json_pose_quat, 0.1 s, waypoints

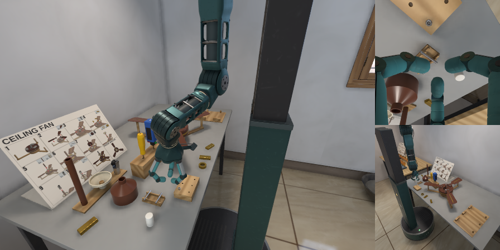R 179 180 819, 4 12 -99, -27 96 11, 23, tips 0 -20 137, 17 10 137, -17 10 136. Base. Camera -65 596 1249, 34 -85 -41, -93 -36 -3
{"arm": {"position": [0.179, 0.180, 0.819], "rotation": [0.030, -0.134, 0.989, 0.059], "gripper": 0.023, "thumb": [0.000, -0.020, 0.137], "index": [0.017, 0.010, 0.137], "middle": [-0.017, 0.010, 0.136]}, "base": [0.000, 0.000, 0.000]}

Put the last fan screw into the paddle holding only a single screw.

{"arm": {"position": [0.170, 0.168, 0.803], "rotation": [0.033, -0.139, 0.987, 0.072], "thumb": [0.000, -0.020, 0.136]}, "base": [0.000, 0.000, -0.001]}
